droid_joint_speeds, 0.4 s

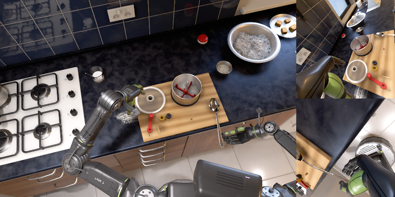R joints 44 66 -66 99 125 -57 86, 397 -170 -1, -14 99 0, 12 2 -99, 22, tips 16 30 124, 21 66 125, 4 67 125, -12 66 121, -28 69 109. L joints 82 67 -50 108 92 -84 11, 459 284 250, 1 -4 -100, -86 50 -3, 96, tips 15 12 123, 21 -106 124, 4 -106 125, -13 -107 122, -28 -104 102. Torso joints 389. Base. Camera -28 170 1263, 45 5 -89, 3 -100 -4

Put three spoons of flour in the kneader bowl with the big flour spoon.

[0.02, -0.07, -0.03, 0.10, -0.11, 0.10, 0.16, 0.82, 0.000, 0.005, 0.001, 0.001, -0.003, 0.000, 0.000, -0.003, 0.000, 0.000, 0.000, 0.000, 0.000, 0.000, 0.000, 0.00, 0.00, 0.00, 0.00, 0.00, 0.00, 0.00, 0.00, 0.000, 0.000, 0.000, 0.000, 0.000, 0.000, 0.000, 0.000, 0.000, 0.000, 0.000, 0.000, 0.000, 0.000, 0.000, 0.000, 0.000, 0.000, 0.000]
